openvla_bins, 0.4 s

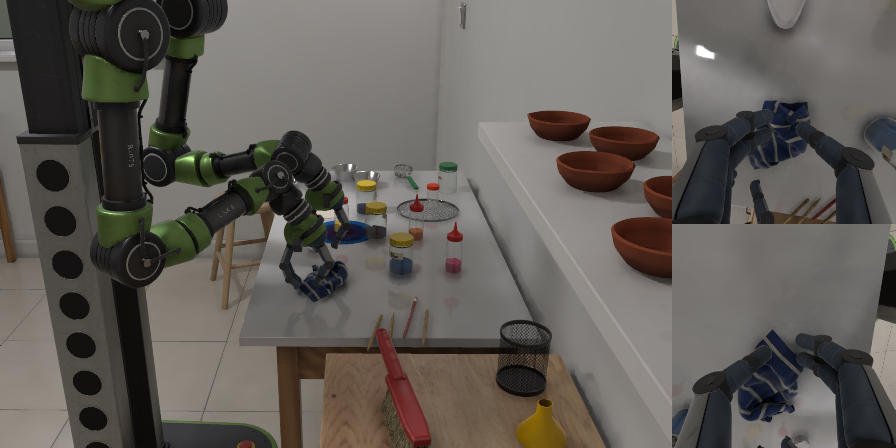R -63 122 1528, 1 93 38, -100 -2 9, 26, tips 0 -22 145, 12 21 147, -12 21 147. L -25 44 1650, 1 93 36, 99 -7 15, 25, tips 0 22 146, 12 -21 147, -12 -20 146. Base. Camera 728, -1 -93 -37

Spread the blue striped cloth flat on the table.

128 128 128 128 128 128 52 128 128 128 128 128 128 128 128 128 141 111 137 129 126 126 52 128 128 128 128 128 128 128 128 128 128 128 128
